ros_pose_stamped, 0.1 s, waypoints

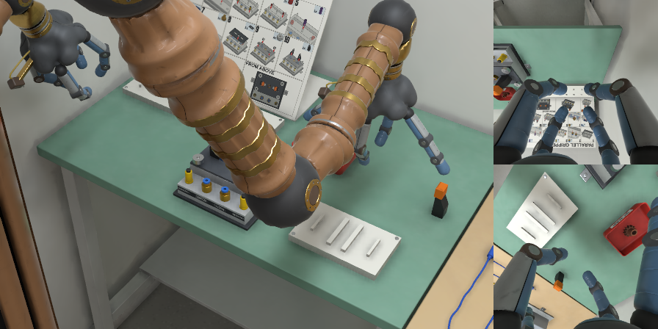R 667 -225 148, -1 0 -100, 99 14 -1, 48, tips 0 -34 179, 146 0 158, 0 34 178, -146 0 158. L 380 303 221, 46 6 -88, -72 61 -33, 50, tips 0 35 179, 35 0 179, 0 -35 179, -34 0 179. Base. Camera -348 -800 1102, 56 50 -66, 67 -74 0
right_pose: {position: {x: 0.6673, y: -0.2245, z: 0.1481}, orientation: {x: -0.654, y: -0.757, z: 0.001, w: 0.004}}
right_gripper: {position: 0.0476}
right_thumb: {thumb_x: 0.0000, thumb_y: -0.0337, thumb_z: 0.1790}
right_index: {index_x: 0.1460, index_y: 0.0001, index_z: 0.1575}
right_middle: {middle_x: -0.0003, middle_y: 0.0335, middle_z: 0.1783}
right_ring: {ring_x: -0.1459, ring_y: -0.0001, ring_z: 0.1576}
left_pose: {position: {x: 0.3803, y: 0.3033, z: 0.2210}, orientation: {x: -0.433, y: 0.869, z: -0.076, w: 0.228}}
left_gripper: {position: 0.0498}
left_thumb: {thumb_x: 0.0000, thumb_y: 0.0348, thumb_z: 0.1792}
left_index: {index_x: 0.0350, index_y: 0.0000, index_z: 0.1789}
left_middle: {middle_x: 0.0000, middle_y: -0.0346, middle_z: 0.1789}
left_ring: {ring_x: -0.0341, ring_y: 0.0000, ring_z: 0.1787}
base: {forward: 0.0000, left: 0.0000, turn_left: 0.000}

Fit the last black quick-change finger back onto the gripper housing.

right_pose: {position: {x: 0.6967, y: -0.2808, z: 0.1399}, orientation: {x: -0.655, y: -0.756, z: 0.000, w: 0.002}}
right_gripper: {position: 0.0477}
right_thumb: {thumb_x: 0.0000, thumb_y: -0.0338, thumb_z: 0.1790}
right_index: {index_x: 0.1459, index_y: 0.0001, index_z: 0.1576}
right_middle: {middle_x: -0.0001, middle_y: 0.0344, middle_z: 0.1785}
right_ring: {ring_x: -0.1462, ring_y: -0.0001, ring_z: 0.1573}
left_pose: {position: {x: 0.3805, y: 0.3034, z: 0.2210}, orientation: {x: -0.438, y: 0.866, z: -0.076, w: 0.227}}
left_gripper: {position: 0.0491}
left_thumb: {thumb_x: 0.0000, thumb_y: 0.0345, thumb_z: 0.1783}
left_index: {index_x: 0.0349, index_y: 0.0000, index_z: 0.1785}
left_middle: {middle_x: 0.0000, middle_y: -0.0344, middle_z: 0.1784}
left_ring: {ring_x: -0.0344, ring_y: 0.0000, ring_z: 0.1784}
base: {forward: 0.0002, left: -0.0001, turn_left: 0.000}
